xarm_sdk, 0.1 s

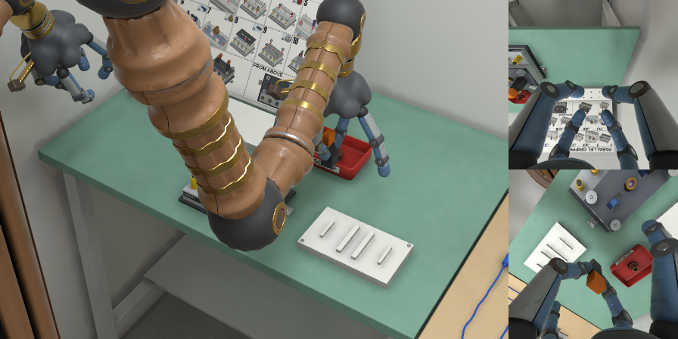R 603 -142 154, 0 0 -100, 99 14 0, 17, tips 0 -17 178, 115 0 177, -1 19 178, -115 0 177. L 380 303 221, 46 7 -88, -72 61 -33, 50, tips 0 35 179, 35 0 179, 0 -35 179, -34 0 179. Base. Camera -348 -800 1102, 56 50 -66, 67 -74 0
right.set_servo_cartesian([603.3, -142.3, 154.1, 180.0, 0.0, 98.2])
right.set_gripper_position(74)
right.move_thumb(0.0, -17.2, 177.7)
right.move_index(115.2, 0.1, 177.2)
right.move_middle(-0.5, 19.5, 177.9)
right.move_ring(-115.4, -0.1, 177.2)
left.set_servo_cartesian([380.2, 303.4, 221.0, -159.6, 19.3, -123.4])
left.set_gripper_position(217)
left.move_thumb(0.0, 34.8, 179.2)
left.move_index(35.0, 0.0, 178.9)
left.move_middle(0.0, -34.6, 178.9)
left.move_ring(-34.1, 0.0, 178.7)
base.move(0.0, 0.0, 0.0)

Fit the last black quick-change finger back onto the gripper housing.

right.set_servo_cartesian([582.9, -111.3, 152.7, 180.1, -0.2, 98.2])
right.set_gripper_position(9)
right.move_thumb(0.0, 5.9, 162.2)
right.move_index(115.3, 0.1, 177.1)
right.move_middle(-1.0, -13.5, 154.9)
right.move_ring(-115.8, -0.1, 177.1)
left.set_servo_cartesian([380.2, 303.5, 221.0, -159.6, 19.3, -123.5])
left.set_gripper_position(214)
left.move_thumb(0.0, 34.5, 178.3)
left.move_index(34.9, 0.0, 178.5)
left.move_middle(0.0, -34.4, 178.4)
left.move_ring(-34.4, 0.0, 178.4)
base.move(-0.1, 0.0, 0.0)
